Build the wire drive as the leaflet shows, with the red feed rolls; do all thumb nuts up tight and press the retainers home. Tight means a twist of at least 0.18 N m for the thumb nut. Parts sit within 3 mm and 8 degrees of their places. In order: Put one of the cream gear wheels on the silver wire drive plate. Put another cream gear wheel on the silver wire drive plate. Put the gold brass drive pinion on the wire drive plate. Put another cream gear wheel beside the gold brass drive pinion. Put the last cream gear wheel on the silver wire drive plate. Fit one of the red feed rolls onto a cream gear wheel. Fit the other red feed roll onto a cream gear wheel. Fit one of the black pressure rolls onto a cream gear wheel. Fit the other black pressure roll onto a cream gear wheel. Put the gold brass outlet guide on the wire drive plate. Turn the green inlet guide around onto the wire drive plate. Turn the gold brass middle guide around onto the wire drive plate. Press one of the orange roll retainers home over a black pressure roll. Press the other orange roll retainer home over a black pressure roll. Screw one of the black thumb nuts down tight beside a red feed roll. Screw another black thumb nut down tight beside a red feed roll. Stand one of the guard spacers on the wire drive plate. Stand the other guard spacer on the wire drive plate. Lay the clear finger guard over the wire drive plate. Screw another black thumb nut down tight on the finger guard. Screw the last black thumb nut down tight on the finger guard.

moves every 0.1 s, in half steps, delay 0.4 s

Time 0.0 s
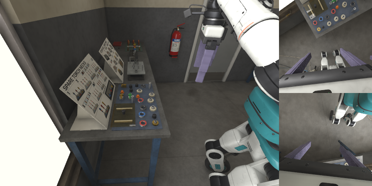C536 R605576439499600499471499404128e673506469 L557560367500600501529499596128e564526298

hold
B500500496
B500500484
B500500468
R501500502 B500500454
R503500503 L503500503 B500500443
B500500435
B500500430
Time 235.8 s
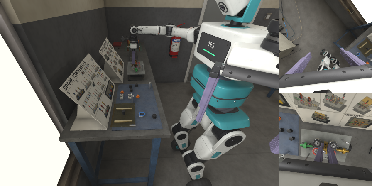C536 R487611511500600501495499600015e561548525 L548559294499600500416499555128e607525260

R502506499
R500508500
R501506502
hold
hold
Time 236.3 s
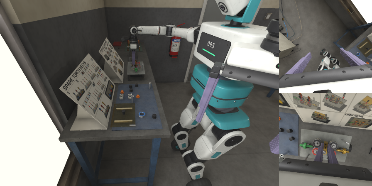C536 R487612511500600501495499600015e561548525 L548559294499600500416499555128e607525260

R500500500500500500514
R500500500500500500509
hold
hold
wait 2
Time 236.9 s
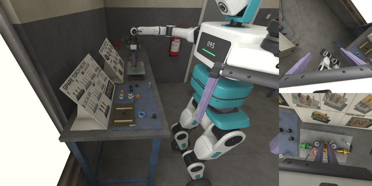C536 R487613511500600501495499600015e561548525 L548559294499600500416499555128e607525260

hold
hold
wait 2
R502494499
R502488499
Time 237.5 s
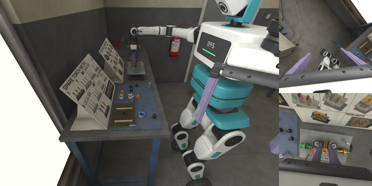C536 R487613511500600501495499600024e561548525 L548559294499600500416499555128e607525260

R501476494
R500470484
R504476461
R506488438
R507496420
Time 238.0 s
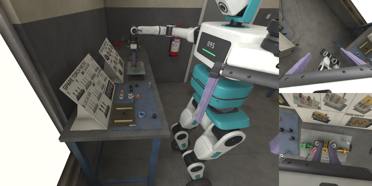C536 R487611511500600501495499600024e561548525 L548559294499600500416499555128e607525260

R506500410
R508504406e469502484
R511510406
R511514406499500498500
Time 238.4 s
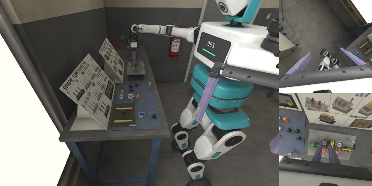C536 R488607501499600501495499600024e560547525 L548559294499600500416499555128e607525260

R511518406499500498504
R510520404
R510520401
R510518401
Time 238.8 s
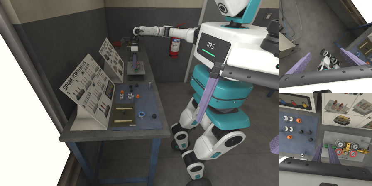C536 R490608480499600502495498600024e554548522 L548559294499600500416499555128e607526260

R511518403
R511518403
R512516405e454510447
R512514410
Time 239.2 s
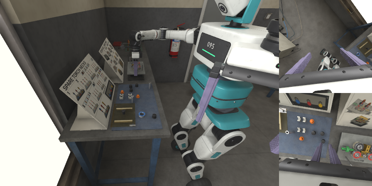C536 R492612459500600502495498600028e545552515 L548559294499600500416499555128e607525260

R511514419
R508526434
R504534448
R503546469
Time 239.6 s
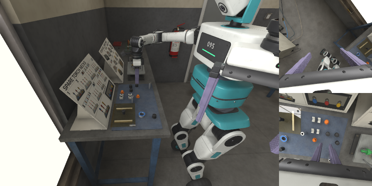C536 R495616438500600502495498600028e534555504 L548559294499600499416499555128e607525260

R503552487
R502548499
R498538501
R498530501
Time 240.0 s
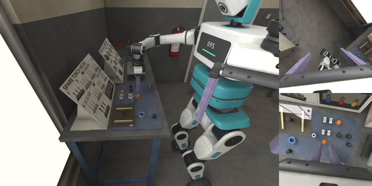C536 R496622425500600502495498600028e528558494 L548559294499600500416499555128e607525260

R500524500
R500520500
R500514500
R500508500
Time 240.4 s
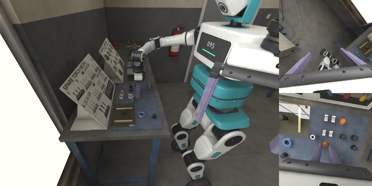C536 R496632424500600501495499600028e528563492 L548559294499600500416499555128e607525260

hold
hold
R500500500500500500472
hold
